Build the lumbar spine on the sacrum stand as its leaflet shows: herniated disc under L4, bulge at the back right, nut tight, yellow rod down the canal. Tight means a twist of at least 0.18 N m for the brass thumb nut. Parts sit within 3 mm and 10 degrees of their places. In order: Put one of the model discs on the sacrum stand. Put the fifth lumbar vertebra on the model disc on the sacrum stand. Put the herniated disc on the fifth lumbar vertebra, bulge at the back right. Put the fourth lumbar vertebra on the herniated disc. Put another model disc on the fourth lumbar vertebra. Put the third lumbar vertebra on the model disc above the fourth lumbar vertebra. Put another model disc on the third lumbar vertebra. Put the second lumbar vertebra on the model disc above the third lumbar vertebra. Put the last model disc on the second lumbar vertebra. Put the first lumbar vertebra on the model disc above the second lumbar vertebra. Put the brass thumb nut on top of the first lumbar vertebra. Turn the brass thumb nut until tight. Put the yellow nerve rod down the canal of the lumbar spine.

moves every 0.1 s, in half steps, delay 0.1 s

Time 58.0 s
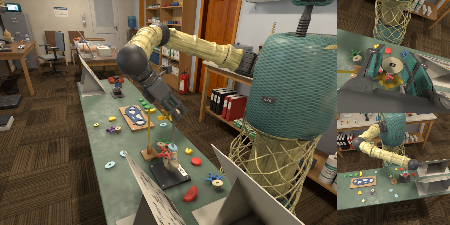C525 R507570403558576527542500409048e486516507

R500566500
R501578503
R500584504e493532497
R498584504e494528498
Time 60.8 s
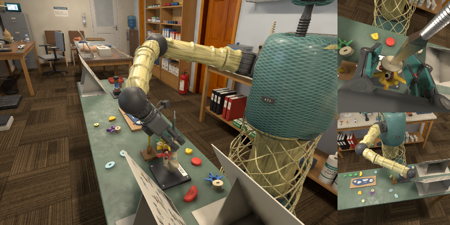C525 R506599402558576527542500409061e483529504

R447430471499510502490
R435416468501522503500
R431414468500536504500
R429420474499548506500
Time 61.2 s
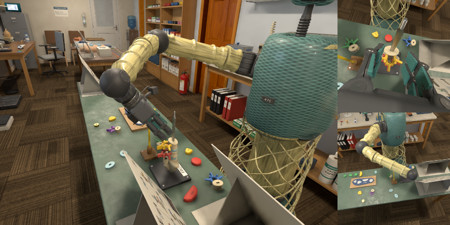C525 R493584396560577520531501405051e485524501

R426432479499554508500
R428456491499554506500
R431484503499550506500
R436518518499554506500
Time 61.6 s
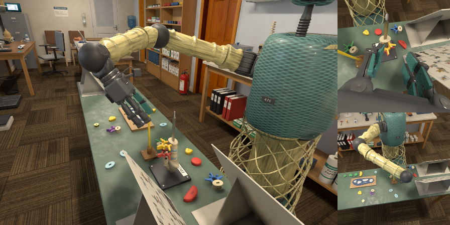C525 R478571393559580497492501400051e485518506

R441546531499560506500e491504587
R444562548498564504500e492508605
R449566558498564504500
R453572569501562503500
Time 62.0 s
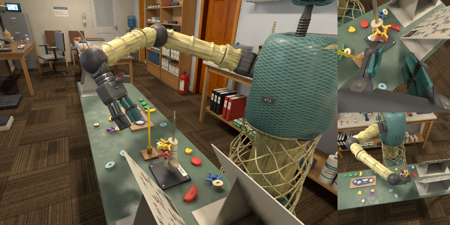C525 R465581401550582472450500413051e484519523

R457576575501558503500
R460586577499548502500
R467594575499534502500
R473598567500520500500
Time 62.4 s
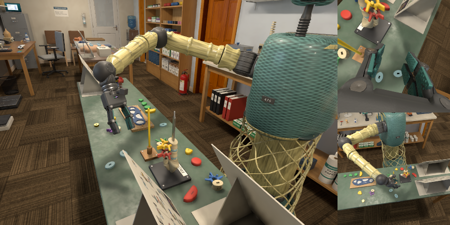C525 R456596414536583457423500436051e484523547

R481596555
R487586540
R495570526
R499550513
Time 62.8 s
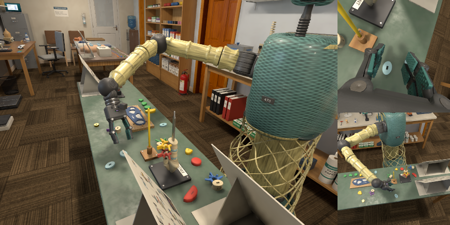C525 R452618427532583454418500443051e485532556

R503532503
R503516499
hold
R500500500
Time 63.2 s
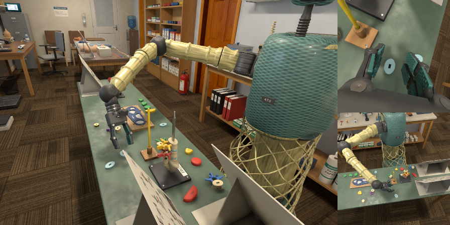C525 R452625429532583454418500443051e484536556

hold
hold
R503508499
R503522499500498500500
R503534499
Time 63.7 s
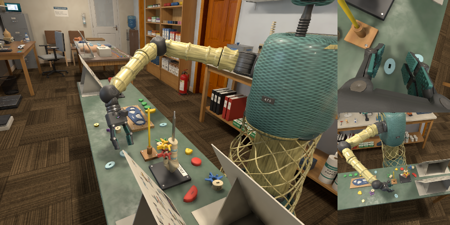C525 R452626429532583454418500443051e484536556

R501538498
R503532499500498500500e497506488
R503524499e498504490
R501512498
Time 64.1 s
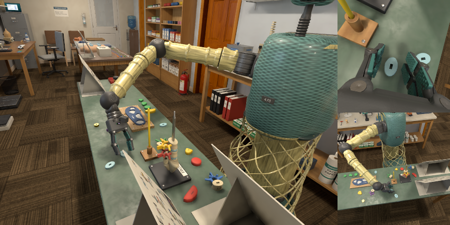C525 R452633428533583454419500442051e483539554

R502508501
R500502500502500501475
hold
hold
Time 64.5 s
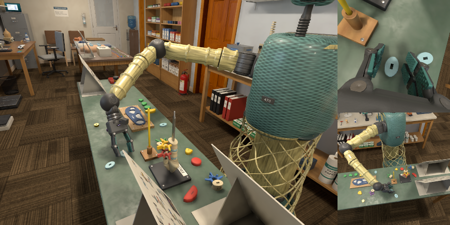C525 R452635428533583455419500442051e483539553

hold
hold
R503498499
hold
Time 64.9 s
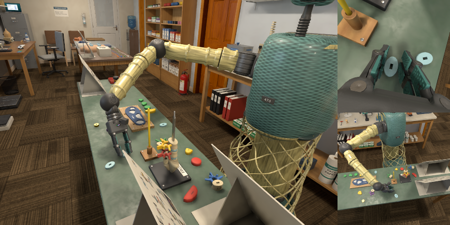C525 R452635428533583455419500442032e483539553

hold
R500496500
R502474501500500500490
R504446500
R511416496
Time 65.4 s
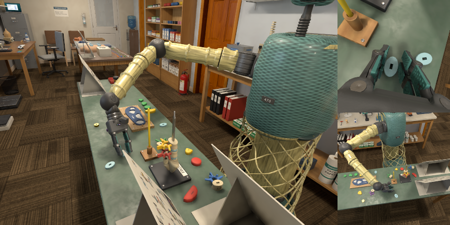C525 R452633428533583455419500442032e483538554

R517394490500500500500
R526382485
R535378480
R543378477
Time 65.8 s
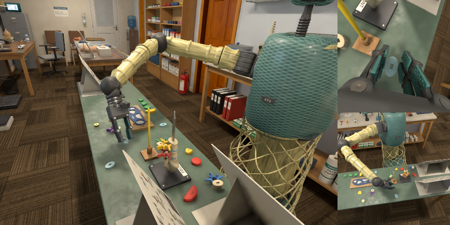C525 R456612427532583455418500442032e485529558

R549378473
R549380471500502500500e515442500
R549382471500504500500e516440498
R554384471498508499500e516446498
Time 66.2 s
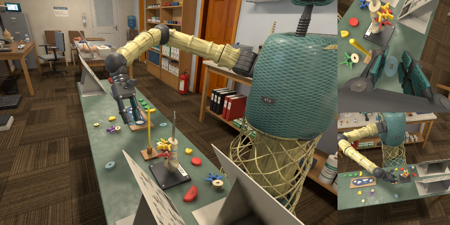C525 R465586421531583454418500443032e488518559

R558388471499510497500e518446499
R567394466501512498500
R578402460500512500500
R592426455500510500500
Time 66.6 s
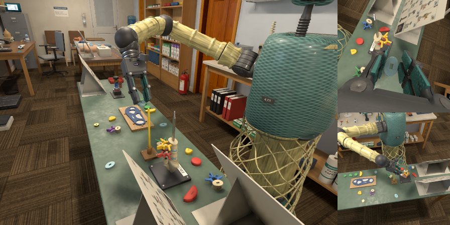C525 R475564416529583452414500448032e493505558

R600454454500508500500
R598490455
R589518460498502499500
R562542472
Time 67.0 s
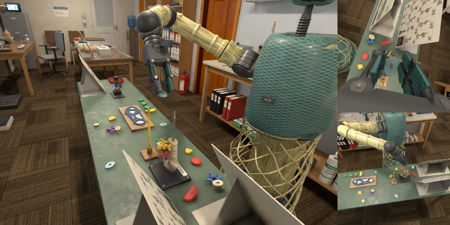C525 R498551405525583451411500455032e496494553

R535550485
R513542495
R503528499
R500512500
